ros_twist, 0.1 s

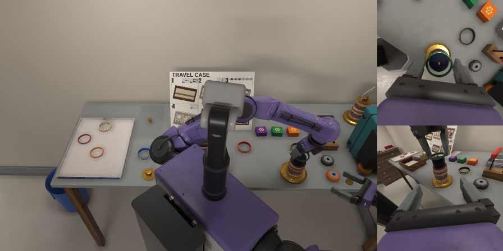R 583 -179 877, -8 98 -21, 100 8 0, 94. L 569 3 908, 9 30 -95, 96 -27 0, 67. Base. Camera -271 -296 1858, 44 55 -71, 76 -65 -2

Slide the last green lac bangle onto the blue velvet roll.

right_twist: {linear: {x: 0.000, y: 0.000, z: 0.000}, angular: {x: 0.00, y: 0.00, z: 0.00}}
right_gripper: {position: 0.094}
left_twist: {linear: {x: -0.008, y: 0.006, z: -0.020}, angular: {x: 0.00, y: 0.00, z: 0.00}}
left_gripper: {position: 0.066}
cmd_vel: {linear: {x: 0.000, y: 0.000}, angular: {z: 0.00}}
